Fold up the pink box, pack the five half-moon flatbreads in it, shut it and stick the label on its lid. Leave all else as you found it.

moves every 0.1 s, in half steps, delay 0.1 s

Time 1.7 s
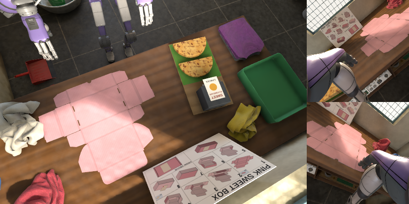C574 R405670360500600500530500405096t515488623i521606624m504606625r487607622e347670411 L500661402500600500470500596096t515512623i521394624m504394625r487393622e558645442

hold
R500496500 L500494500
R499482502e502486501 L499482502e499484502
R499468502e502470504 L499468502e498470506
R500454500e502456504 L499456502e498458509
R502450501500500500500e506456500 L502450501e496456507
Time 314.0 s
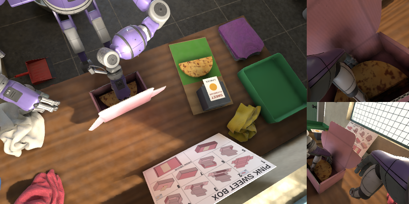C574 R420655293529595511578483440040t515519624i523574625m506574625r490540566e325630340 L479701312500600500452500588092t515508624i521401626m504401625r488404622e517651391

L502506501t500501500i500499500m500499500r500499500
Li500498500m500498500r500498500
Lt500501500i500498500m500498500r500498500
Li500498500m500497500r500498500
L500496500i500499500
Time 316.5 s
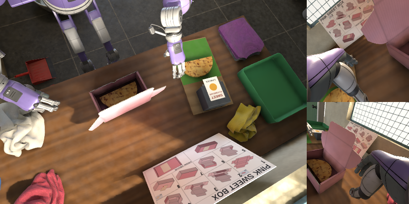C574 R420655293529595511578483440040t515519624i523574625m506574625r490540566e325630340 L542679347500600500461500592096t514514622i521396625m504393625r487392621e541635444

L594514528500506500500
L596514527500506500500
L594514525500506500500t500501500i500495498m500499500
L594514525500506500500t500499501i500497499m500501501r500501501
L597512525500508500500t500501500i500495498m500499500r500499500
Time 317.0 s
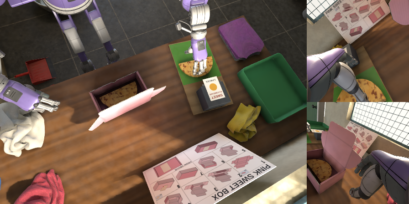C574 R420655294529595511578483440040t515519624i523574625m506574625r490540566e325630340 L567683354499600500466500594096t515514622i521395624m504392624r487391620e541635449

L590512524498508499500i500496498
L552506516r500499499
L518502507
L502498501501500498500
L500500500
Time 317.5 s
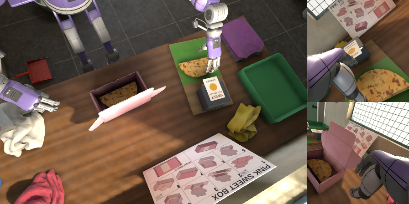C574 R420655294529595511578483440040t515519624i523574625m506574625r490540566e325630340 L580684358500600500470500595096t515515622i521395624m504391624r487390620e541636448

hold
hold
hold
L497522497500504500500
L493546496500508500500e500510494
L493556496500508500500e498510496
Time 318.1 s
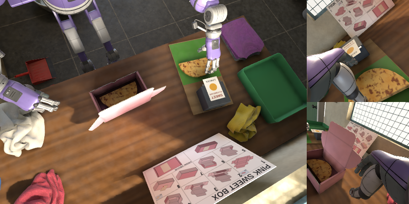C574 R420655294529595511578483440040t515519624i523574625m506574625r490540566e325630340 L579689358500600500473500596096t515515622i521395624m504391624r487390620e541637447

L494552495500508500500
L497552497500506500500
L500546500
L500528503
hold
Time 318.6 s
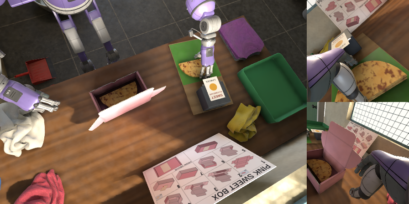C574 R420655293529595511578483440040t515519624i523574625m506574625r490540566e325630340 L578701357500600500476500597096t515515622i521395624m504391624r487390620e540641445

hold
Lt500496501i500503501m500503501r500502501
Lt500491503i500509501m500509501r500508502
Lt500488503i500510501m500512501r500511502
Lt500494501i500503500m500511500r500510501
Lt500497501i500500501m500499501r500505500
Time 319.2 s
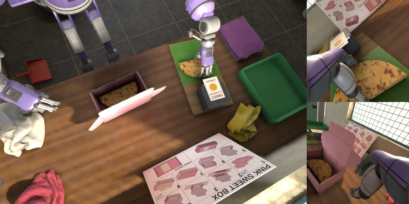C574 R420655294529595511578483440040t515519624i523574625m506574625r490540566e325630340 L578701357500600500476500597094t515510623i521401625m504400625r487399622e540641445

Lt500491502i500505502m500498501
Lt500485503i500510502m500500501
Lm500503500
Lt501482504i499514501m500507500r500504500
Lr500506500
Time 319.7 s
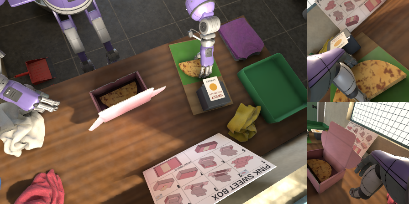C574 R420655294529595511578483440040t515519624i523574625m506574625r490540566e325630340 L578701357500600500476500597093t515509624i521401626m504400626r487402622e540641445

Lm500506500r500505500
L500494500t501480504m500504500r500503500
L501456498
L498414496
L482400490
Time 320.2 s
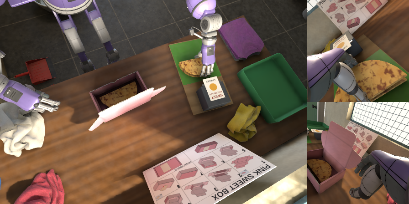C574 R421655293529595511578483440040t515519624i523574625m506574625r490540566e325630340 L578692357500600500476500597093t515510624i521402625m504402626r487405621e541638446

L460406482500496500500
L433438471500494500500t499481504
L412472461500494500500e501490496
L400490459500494500500e502494486
L398496460500494500500e501500477
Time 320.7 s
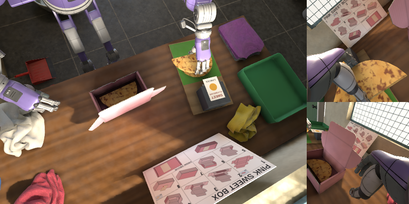C574 R420655293529595511578483440040t515519624i523574625m506574625r490540566e325630340 L559678349501600500472500596092t515509624i521402625m504402626r487405621e541634446

L396500458500492503500e500504466
L399500458500492503500
L400500457500494500500
L397502454500494500500
L399502455502492501500
